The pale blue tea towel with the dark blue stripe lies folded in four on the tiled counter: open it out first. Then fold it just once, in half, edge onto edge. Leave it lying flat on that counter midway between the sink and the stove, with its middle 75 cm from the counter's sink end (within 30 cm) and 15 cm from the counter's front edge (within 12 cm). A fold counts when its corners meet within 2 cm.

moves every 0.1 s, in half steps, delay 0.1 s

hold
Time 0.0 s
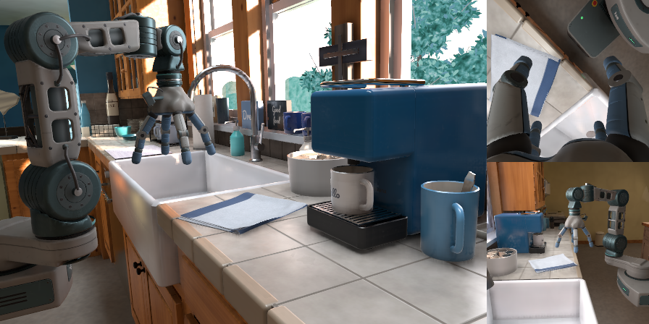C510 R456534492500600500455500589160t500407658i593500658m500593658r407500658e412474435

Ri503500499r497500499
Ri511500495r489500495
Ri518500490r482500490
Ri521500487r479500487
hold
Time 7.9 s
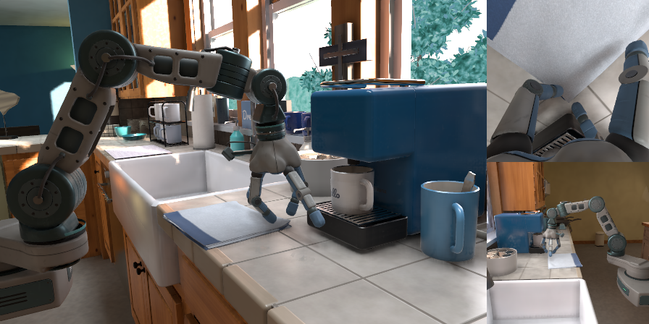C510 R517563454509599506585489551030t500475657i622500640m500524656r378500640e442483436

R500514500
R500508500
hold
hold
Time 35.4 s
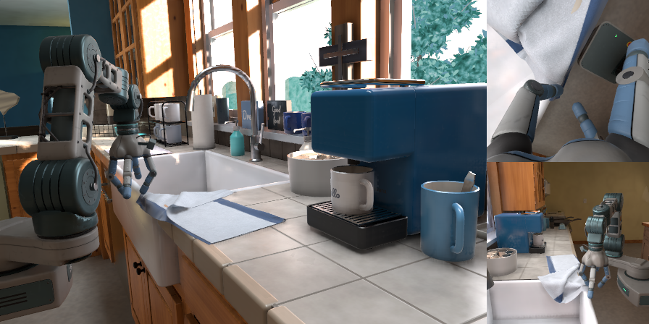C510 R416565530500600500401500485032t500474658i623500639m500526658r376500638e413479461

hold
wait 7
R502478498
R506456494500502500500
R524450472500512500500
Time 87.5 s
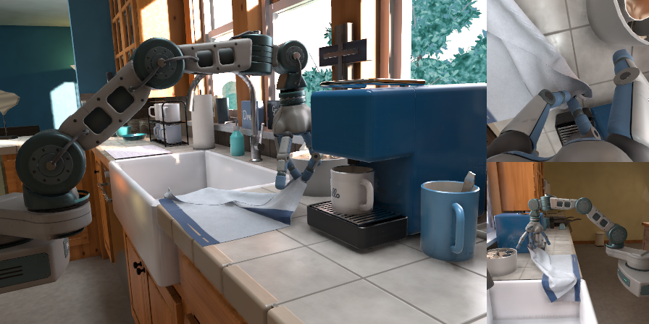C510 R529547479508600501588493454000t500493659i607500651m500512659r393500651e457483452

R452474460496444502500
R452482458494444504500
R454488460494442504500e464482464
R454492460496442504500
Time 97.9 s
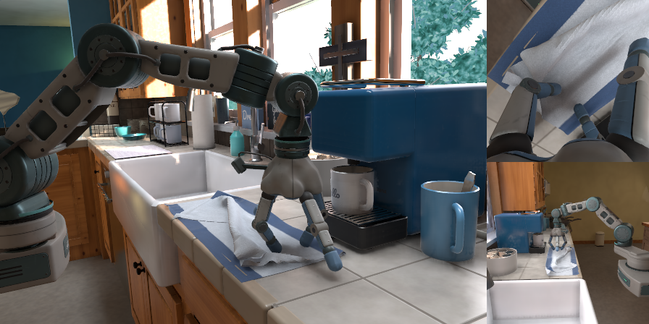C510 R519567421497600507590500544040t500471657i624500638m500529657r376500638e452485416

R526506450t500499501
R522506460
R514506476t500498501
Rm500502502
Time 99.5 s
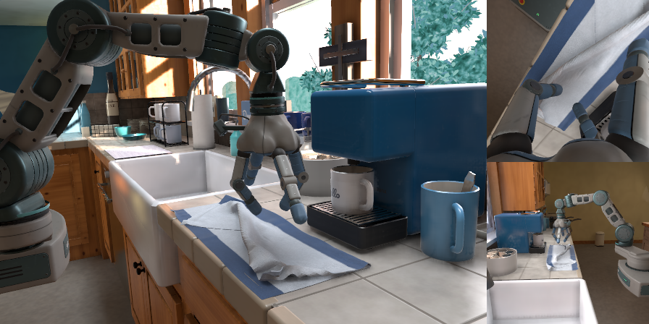C510 R508548427500600502596500528034t500473658i624500639m500526658r377500639e437473419

R412486594498532500500
R414496596500532502500
R414502596500532502500
R416508594500534502500
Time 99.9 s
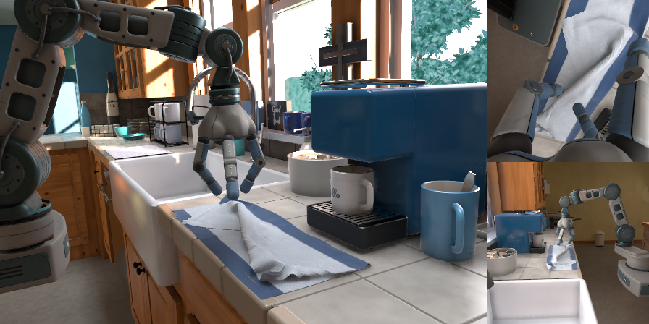C510 R489545446501600500600499505034t500473658i624500638m500527658r376500638e422465425

R420514592502532502500
R434530578502528504500
R450544562502522506500
R466548542502516506500
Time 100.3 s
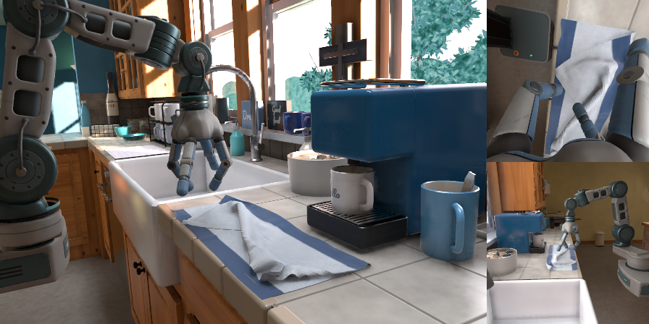C510 R473549465501600500598499482034t500473658i624500638m500527658r376500638e415462428

R480540526502510504500
R490522512
R496506504502500502500
R500500500
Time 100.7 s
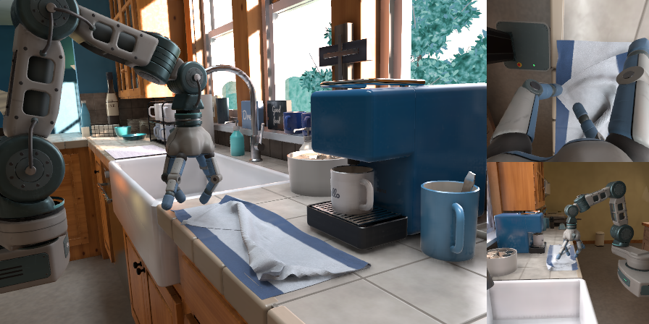C510 R468557472498600500596502474034t500473658i624500638m500527658r376500638e417463431

hold
hold
hold
R500514500
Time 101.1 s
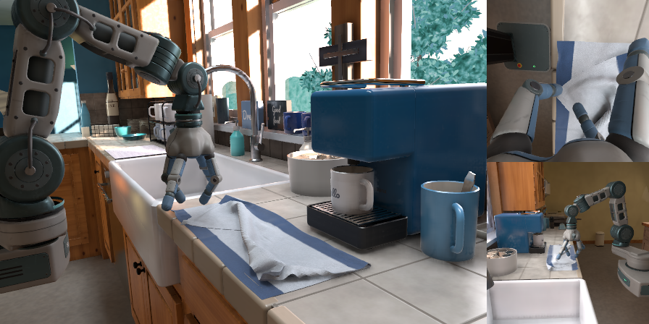C510 R468557472497600501596503474034t500473658i624500638m500527658r376500638e417463431

R500530500e510510504
R500536500
R500532500
R500526500
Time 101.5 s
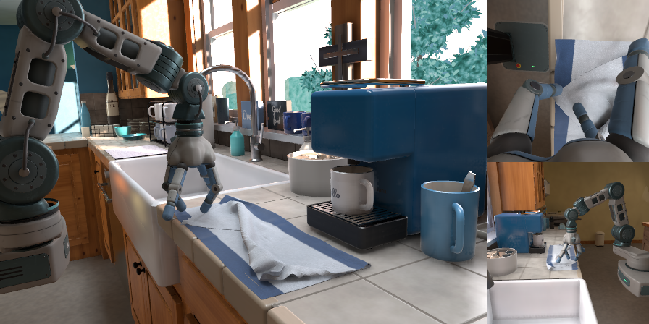C510 R468564472497600501596503474034t500473658i624500638m500527658r376500638e419464432

R500516500
R500512500
R500510500
R500506500
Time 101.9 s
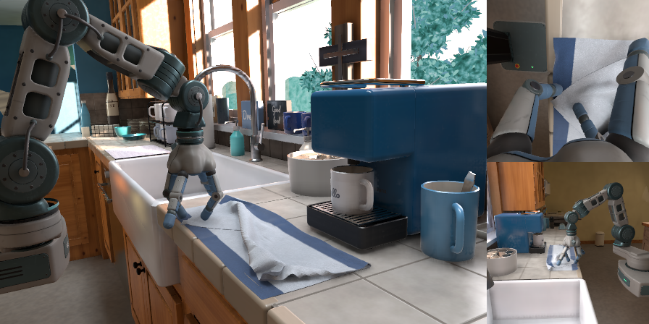C510 R468566472497600501596503474034t500473658i624500638m500526658r376500638e420465433

hold
hold
R502502500t500506500m500496500
R504502498
R504502498t500506499m500496500
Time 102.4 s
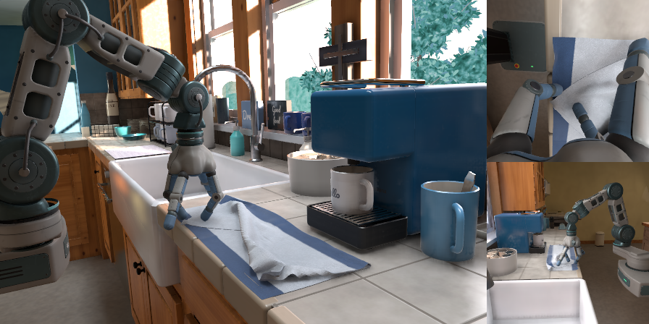C510 R468567472498600501596503474031t500475658i624500638m500525657r376500638e420465433

R504502498t500506500m500496501
R504502498t500505500m500496501
R506502498t500505500m500496500
R506502500t500506500m500496500
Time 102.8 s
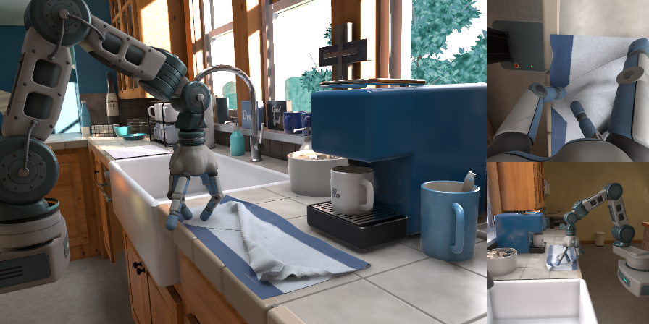C510 R469567471498600501596503474017t500483658i624500638m500519657r376500638e421465433

R504502500t500505500m500496501
R504500498t500505500m500497501
R504500498t500506500m500496501
R506502498t500506500m500495500
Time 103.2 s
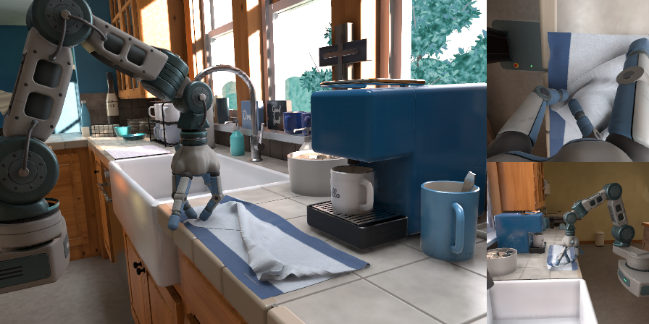C510 R470567471497600501596503474006t500489658i624500638m500514657r376500638e422465434

R506502498t500506500m500495500
R504502498t500506499m500495500
R504502498t500502499m500494500
Rt500506497m500494498r501500501
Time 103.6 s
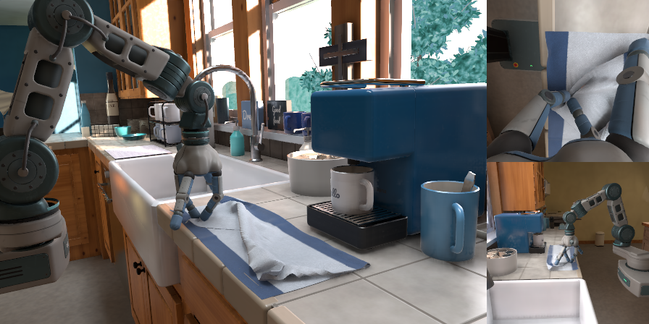C510 R471566471497600501597503474000t500493660i624500638m500511659r376500638e422465434

R502504500t500510495i497500503m500491495r505500505
Ri495500505r507500506
Ri493500506r507500506
R502500500r506500505
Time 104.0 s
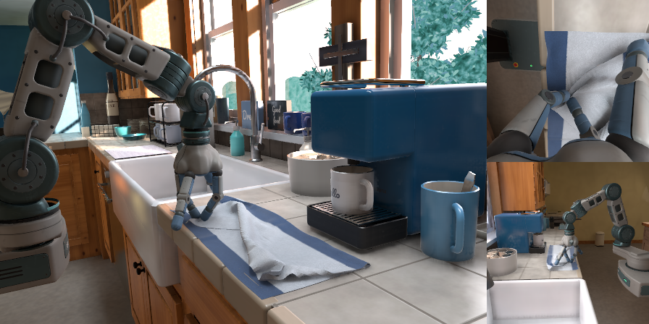C510 R472566471497600501597503474000t500492660i621500641m500510659r380500642e422465434

R500484506500506498500i496500503r506500505
R496464512498512496500i496500503r504500503
R494454516498514496500i496500503r501500500
R496458514498512498500i495500503
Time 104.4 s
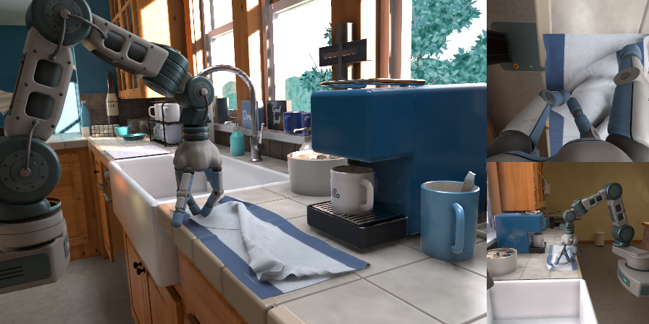C510 R471563472499600501595501470000t500493660i615500645m500511659r387500647e421465433

R498476508500508498500
Ri496500502
Ri496500503
R500500500
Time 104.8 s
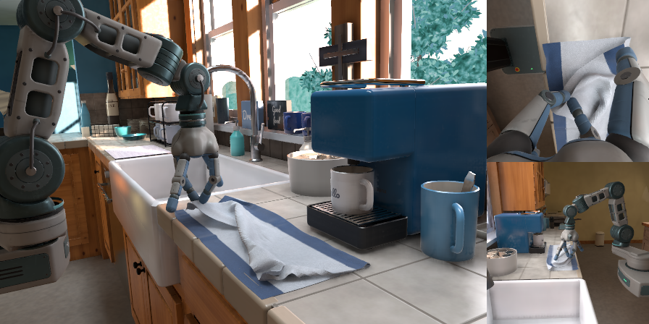C510 R471557474501600500593500464000t500493660i610500649m500511659r386500647e418464433

hold
R500498502500502500500
R494492514500514500500
R490486528500528502500i501500499
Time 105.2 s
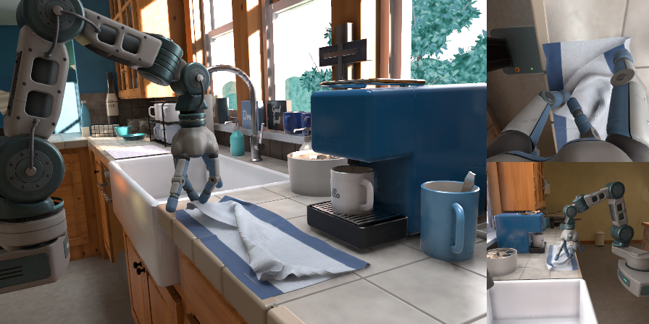C510 R471557474500600500592500462000t500493660i607500651m500511659r386500647e418463433

R486484538500536502500
R484488542500540500500
R480494540500542500500i499500500
R478504536500542500500
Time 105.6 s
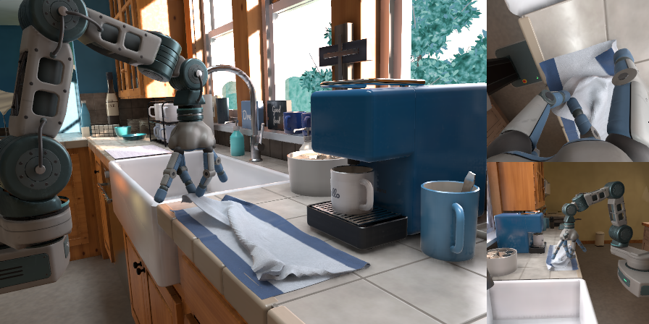C510 R468554481500600500581500442000t500493660i608500650m500511659r386500647e418463435

R478514532500540500500
R476520528500538500500
R478522524500534500500
R482520522502528500500
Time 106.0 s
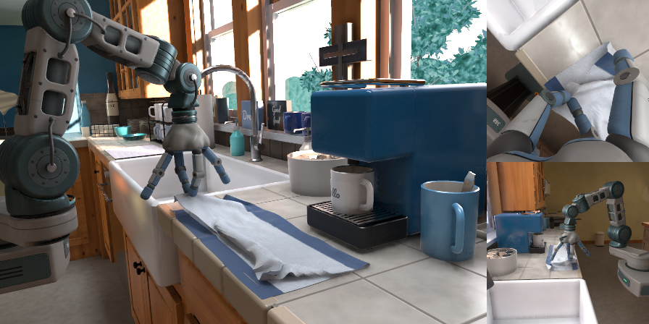C510 R463556488500600500560500420000t500493659i607500651m500511659r386500647e419463439

R488512512502516500500
R496504504500506500500
hold
hold
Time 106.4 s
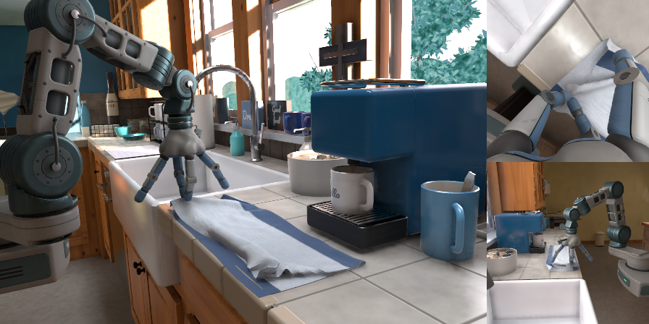C510 R461559491500600500548500413000t500493659i607500651m500511659r386500647e419463441

hold
hold
R500496484496488504500
R500492470494476508500
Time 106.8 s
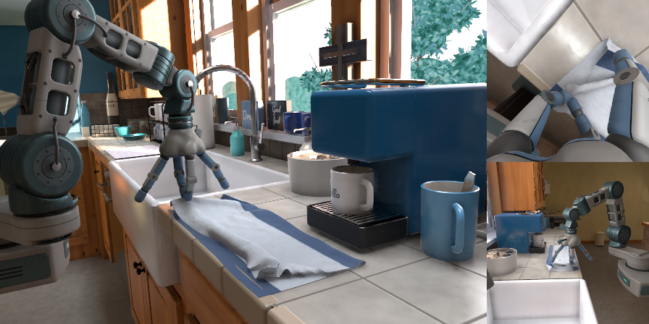C510 R461559491500600500549500413000t500493659i607500651m500511659r386500647e419463441

R502490464492472510500
R502492464492470512500
R502498466490472514500
R502504470488476514500
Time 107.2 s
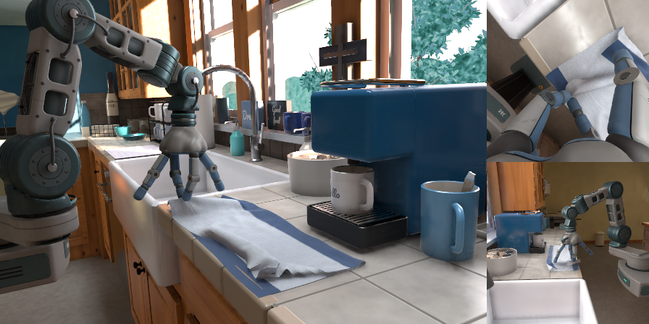C510 R461557483493599493567500425000t500493659i607500651m500511659r386500647e420463439

R504514486488486512500
R508520504488496510500e530518530
R512514516492504506500
R514506520496508502500
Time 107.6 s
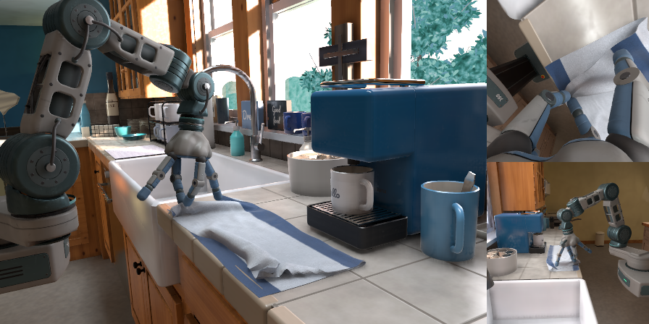C510 R462560481485598484573500431000t500493659i607500651m500511659r386500647e425466444

R516500526500510500500
R516500526500510500500
R516500524500510500500
R514500524500512498500
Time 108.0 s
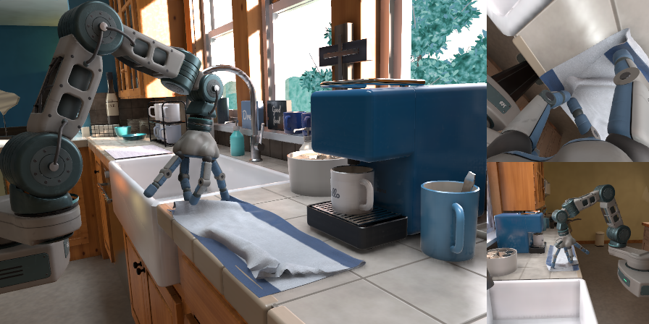C510 R465560486483597485567500426000t500493659i607500651m500511659r386500647e430468450

R514500524502512498500
R514500526502510500500
R516500524500510500500
R514500522500508500500
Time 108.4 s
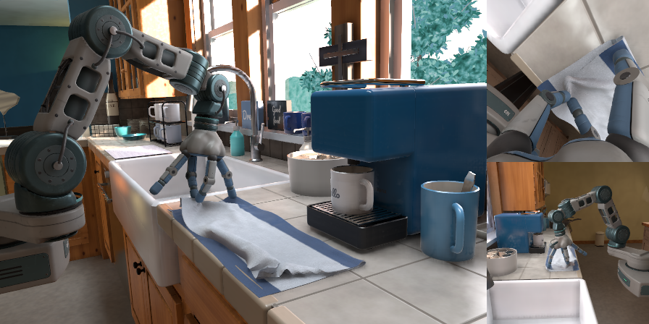C510 R468560491482597486561500421000t500493659i607500651m500511659r386500647e433469452

R508500512
hold
hold
hold
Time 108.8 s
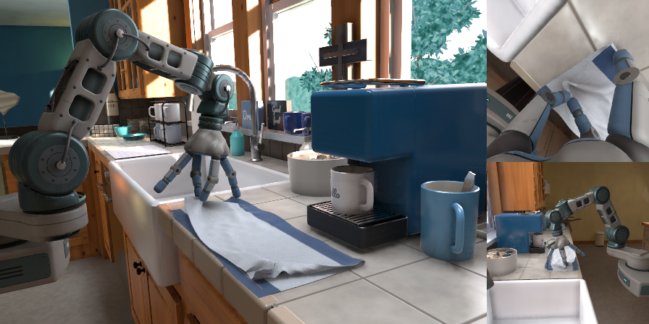C510 R470560493482597487559500419000t500493659i607500651m500511659r386500647e435470454

hold
R500500500500502500500
hold
R496496500504502496500
R486488500510506486500
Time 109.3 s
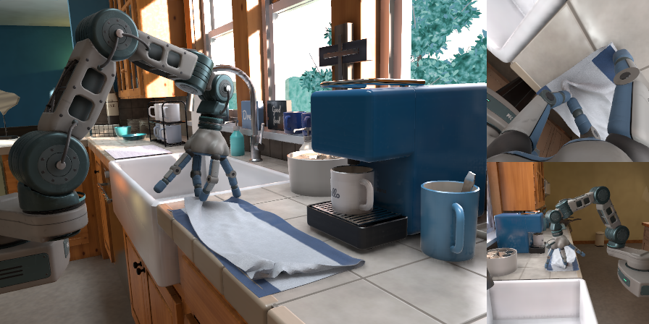C510 R470560494483598488558500419000t500493659i607500651m500511659r386500647e434470454

R476486498512510480500
R468490496514512480500
R468500494512512484500
R468510492508510488500
